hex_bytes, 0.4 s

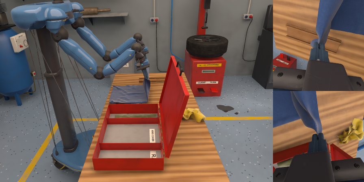R 49 606 1412, 29 96 -1, 96 -29 -2, 2. L 60 607 1747, 29 96 -1, -96 29 2, 2. Base. Camera 834, -2 45 89, 100 4 0

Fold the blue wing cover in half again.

802886646800800800F797F9777643800800800F43800800800
